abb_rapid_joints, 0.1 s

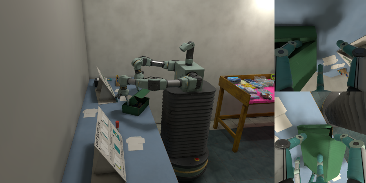R joints 96 20 -81 96 -119 128 95, 449 -52 182, -16 0 -99, -47 88 8, 84, tips 0 -50 147, 42 27 146, -44 24 146. L joints 95 17 -99 63 -93 85 18, 618 39 102, 0 -32 -95, 100 -1 0, 102, tips 0 58 147, 52 -33 146, -50 -29 147. Torso joints 256. Base. Camera 710 1680 896, -12 -91 -40, -99 13 0
T_ROB_R: MoveAbsJ [96.4,19.7,-81.2,95.7,-119.3,127.8,94.7], vmax, fine, tool0;
T_ROB_R: g_MoveTo 83.9;
T_ROB_R: Set_thumb [0.0,-50.0,146.8];
T_ROB_R: Set_index [41.8,27.2,146.3];
T_ROB_R: Set_middle [-43.7,24.3,146.4];
T_ROB_L: MoveAbsJ [95.1,16.7,-99.3,63.1,-93.3,85.3,17.9], vmax, fine, tool0;
T_ROB_L: g_MoveTo 102.2;
T_ROB_L: Set_thumb [0.0,57.9,146.8];
T_ROB_L: Set_index [52.4,-32.8,146.1];
T_ROB_L: Set_middle [-49.9,-28.7,146.7];
Set_torso [255.9];
Set_base [0.0,0.0,0.0];

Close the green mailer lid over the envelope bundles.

T_ROB_R: MoveAbsJ [96.4,19.7,-81.3,95.7,-119.4,127.7,94.5], vmax, fine, tool0;
T_ROB_R: g_MoveTo 81.9;
T_ROB_R: Set_thumb [0.0,-50.4,146.8];
T_ROB_R: Set_index [38.0,25.3,145.7];
T_ROB_R: Set_middle [-42.8,27.7,146.4];
T_ROB_L: MoveAbsJ [91.7,9.5,-100.0,57.9,-94.0,83.2,17.4], vmax, fine, tool0;
T_ROB_L: g_MoveTo 97.7;
T_ROB_L: Set_index [46.5,-28.9,147.1];
T_ROB_L: Set_middle [-50.2,-29.2,147.0];
Set_base [-0.1,-0.1,0.0];
